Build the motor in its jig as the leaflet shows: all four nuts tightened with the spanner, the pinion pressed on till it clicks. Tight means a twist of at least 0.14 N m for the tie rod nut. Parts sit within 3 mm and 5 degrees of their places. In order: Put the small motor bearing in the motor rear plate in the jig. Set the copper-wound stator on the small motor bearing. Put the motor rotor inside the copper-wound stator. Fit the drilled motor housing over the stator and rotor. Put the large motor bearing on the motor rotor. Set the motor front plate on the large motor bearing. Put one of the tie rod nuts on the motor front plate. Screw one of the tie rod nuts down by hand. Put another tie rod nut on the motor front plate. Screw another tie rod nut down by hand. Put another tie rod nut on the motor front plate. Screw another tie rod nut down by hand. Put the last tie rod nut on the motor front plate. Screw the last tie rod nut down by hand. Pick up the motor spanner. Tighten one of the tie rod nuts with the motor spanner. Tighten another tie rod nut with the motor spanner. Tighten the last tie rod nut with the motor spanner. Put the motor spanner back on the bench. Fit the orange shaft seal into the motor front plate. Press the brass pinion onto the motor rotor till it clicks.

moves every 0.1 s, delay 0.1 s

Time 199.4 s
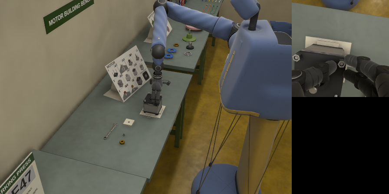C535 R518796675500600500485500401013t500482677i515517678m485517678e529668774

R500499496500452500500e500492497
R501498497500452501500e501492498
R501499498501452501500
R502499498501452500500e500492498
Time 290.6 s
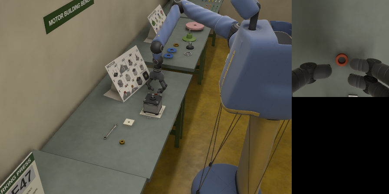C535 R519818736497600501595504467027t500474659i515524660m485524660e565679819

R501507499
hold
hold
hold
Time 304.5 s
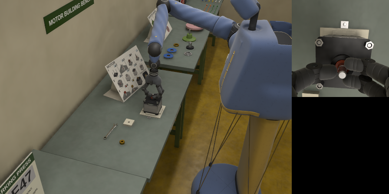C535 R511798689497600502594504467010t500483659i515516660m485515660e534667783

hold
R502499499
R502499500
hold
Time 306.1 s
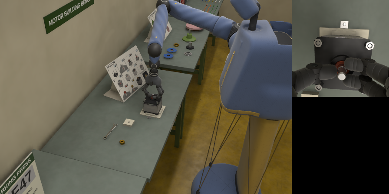C535 R511798689497600501594503467010t500483659i515516660m485515660e534667783

R502492498
R501492499
R501489499
R501491499
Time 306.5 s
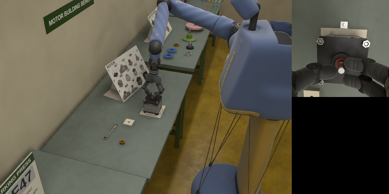C535 R511794689497600501594504467010t500483659i515516660m485515660e535664783

hold
hold
hold
R497491493t500492500i500508500m500509500
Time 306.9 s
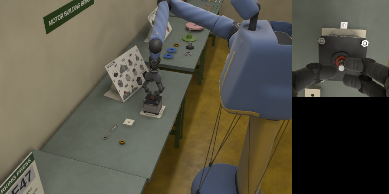C535 R511792689497600501594504467010t500483659i515516660m485515660e536663783

R492485485t500490500i500510500m500510500
R486488473
R481498463e481500469
R475507455e476506459
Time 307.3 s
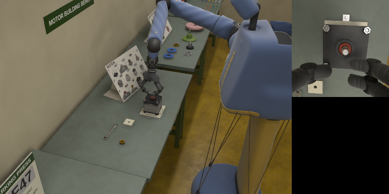C535 R506788681497600501594503467028t500474659i515525660m485524660e533661778

R472513450e474513454
R471517448e475517452
R471517448e477517450
R472517449e480518451
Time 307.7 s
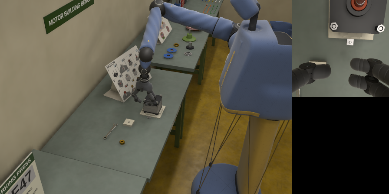C535 R494794660498600502594503467030t500473659i515525660m485525660e522664757

R471517448e482520449
R471519449e485519449
R471518448
R472517450
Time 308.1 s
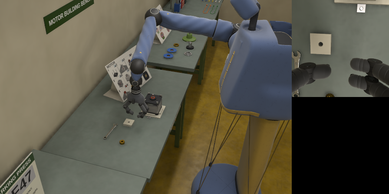C535 R483801641498600502594503467030t500473659i515525660m485525660e514672734

R473516451499500502500
R475516456
R477514460e497516455
R481514465e499516459
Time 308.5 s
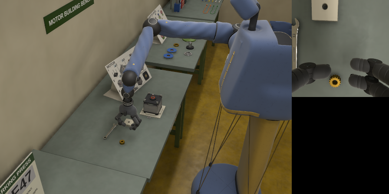C535 R470810618498600502594503467030t500473659i515526660m485525660e511680712

R483513469e501514462
R487515476e501517470
R489513482
R494513489
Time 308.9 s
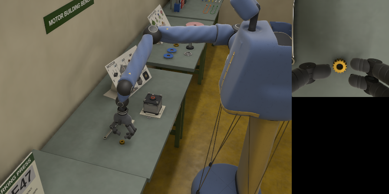C535 R463816606497600502594503467030t500473659i515526660m485525660e511685695

R498513495
R500506499
hold
hold
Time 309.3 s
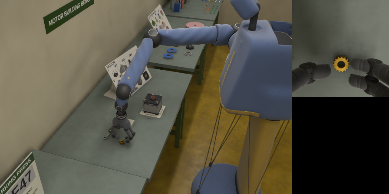C535 R461820604496600501594504467030t500473659i515526660m485525660e511690691

R501499500
R501500500
R502503500
R502507500
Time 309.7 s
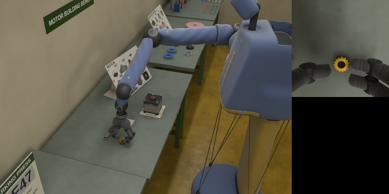C535 R461821604496600501594504467030t500473659i515526660m485525660e511690692

R502508499
R502507499
R502505500
R501504500
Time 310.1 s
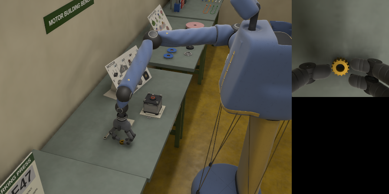C535 R462824604496600501594504467030t500473659i515526660m485525660e511692691

R501502500
hold
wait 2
Rt500507500i500495500m500495500
hold
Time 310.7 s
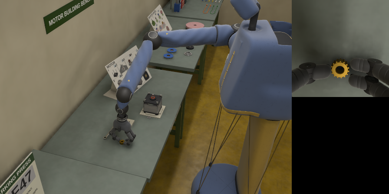C535 R462825604496600501594504467030t500473659i515526660m485525660e511693691

Rt500501500i500495500m500495500
Ri500495500m500499500
Rt500502498i500498499m500497499
Rt500509496i500494497m500493497
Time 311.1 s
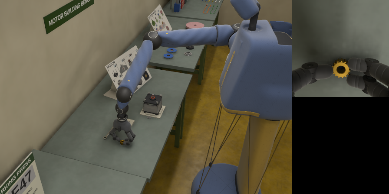C535 R462825604496600501594504467023t500476659i515521661m485522660e511693691

Rt500511494i500493496m500492496
hold
R501495500t500512494i500492496m500491496
R502488501t500512494i500490495m500491496
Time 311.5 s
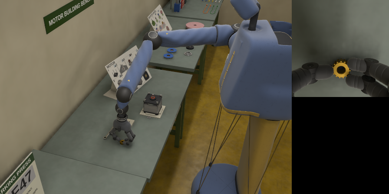C535 R462825604496600501594504467021t500477658i515521660m485520659e511693691

R505481507
R510478515
R515477524t500513493i500489495m500490496
R519479532t500515492i500488494m500489495e499483538
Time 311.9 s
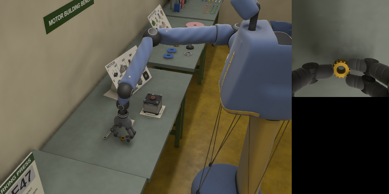C535 R464819607496600501594504467020t500477659i515520660m485520659e511688696

R523479539t500516491i500487494m500488495e501480545
R526477543
R529475547
R529474548i500486493m500488494
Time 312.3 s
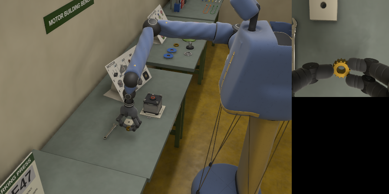C535 R473810623495600501594505467020t500478659i515521660m485520660e511679716

R529475547e510480552
R529476547e512480550
R529476547e514482548
R529476547e517483549
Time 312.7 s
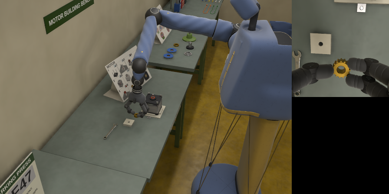C535 R485800644495600500594505467020t500478659i515521660m485520660e515670739

R527477544e519483548
R526478542
R524480538
R522481535
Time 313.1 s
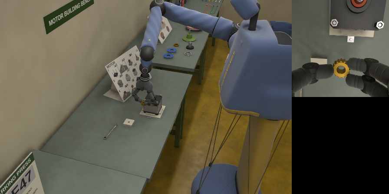C535 R497790663495600500594505467020t500478659i515520660m485520660e523663760

R520484532
R518488530e518491529
R517493527
R516497524
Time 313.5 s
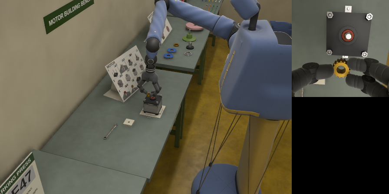C535 R505784678496600501594504467020t500478659i515520660m485520660e532658775

R513502520
R510505515
R507508510
R504509505
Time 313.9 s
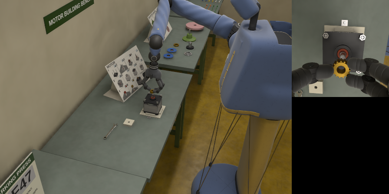C535 R511785687496600501594504467020t500478659i515520660m485520660e537659783

R502506501
hold
R501499498
hold
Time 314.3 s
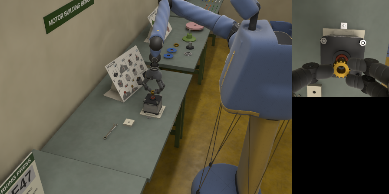C535 R511788689496600501594504467020t500478659i515520660m485520660e537661785

hold
R501501499500500501500
R501502499499500502500
R501503499499500502500
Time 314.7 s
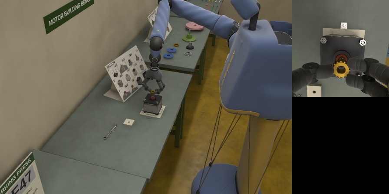C535 R511788689496600501594504467020t500478659i515520660m485520660e537661785

R501504499
R502506498
R501506498e499503500
R501506499
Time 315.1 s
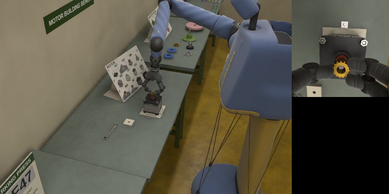C535 R511791689494600500594505467020t500478659i515520660m485520660e537663785

R501505499
R501505499
R501505499
R501506499
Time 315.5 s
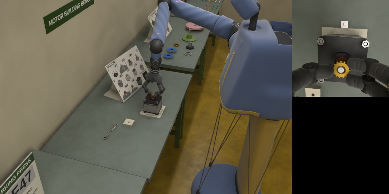C535 R511793689494600500594505467020t500477659i515520660m485520660e536664785

R501508499
hold
hold
R501504499
R501501499
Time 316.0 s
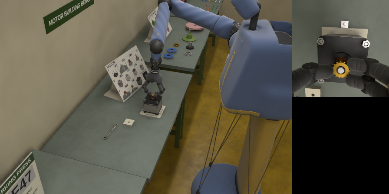C535 R511794689494600500594506467021t500477659i515520660m485520659e536665785

R501499499
R501497499
hold
hold
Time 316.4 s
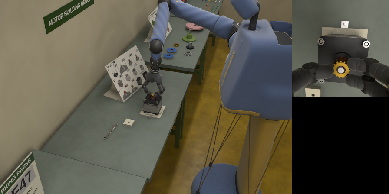C535 R511793689494600500594505467020t500477659i515520660m485520660e536665785

R502497498
hold
Rt500508496i500493497m500494497
R501497499t500499500i500499500m500499500
R501496499t500498500i500501500m500501500
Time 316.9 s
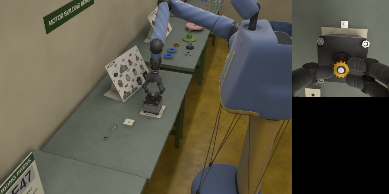C535 R511793689494600500594505467020t500477659i515520660m485520660e536664785

R501495499t500497500i500503500m500503500
R501490499t500496500i500505500m500505500
R501481499t500489501i500512500m500512500
R501470499t500490501m500511500e508480502
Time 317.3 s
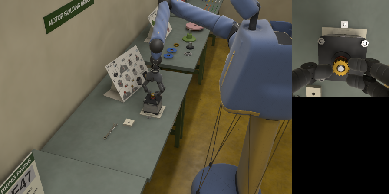C535 R511791689494600500594505467025t500475659i515523661m485522660e537663785

R501460499t500493500
R501456499
R501458499t500499499e513471503
R501464499t500500499e514462497
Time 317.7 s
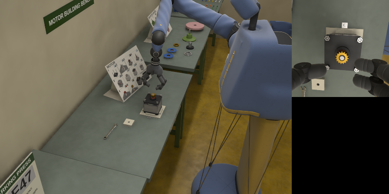C535 R512776689494600500594506467045t500465660i515533661m485533660e541653787

R501471498e512466495
R501481498e508482498
hold
hold
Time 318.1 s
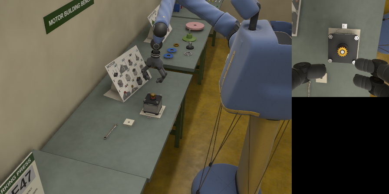C535 R512764688494600500594506467046t500465659i515533661m485533660e546639785

hold
hold
hold
hold
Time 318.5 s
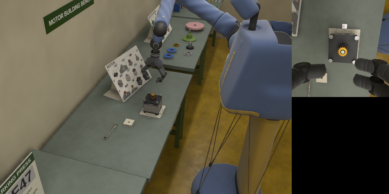C535 R511764689494600500594505467046t500465659i515533661m485533660e546639785

hold
R501498499
hold
hold
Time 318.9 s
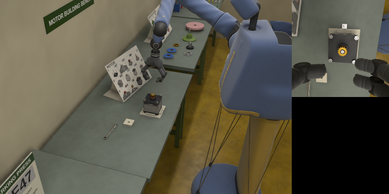C535 R511764689494600500594505467046t500465659i515533661m485533660e546639785

hold
hold
hold
hold
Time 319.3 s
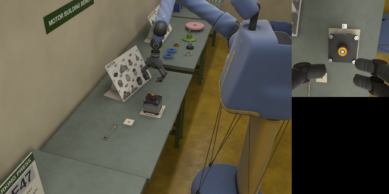C535 R511764689494600500594505467046t500465659i515533661m485533660e546639785

hold
hold
hold
hold
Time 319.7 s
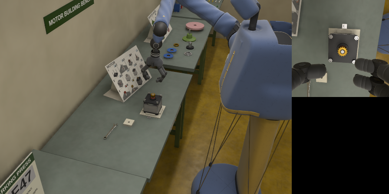C535 R511764689494600500594505467046t500465659i515533661m485533660e546639785

done
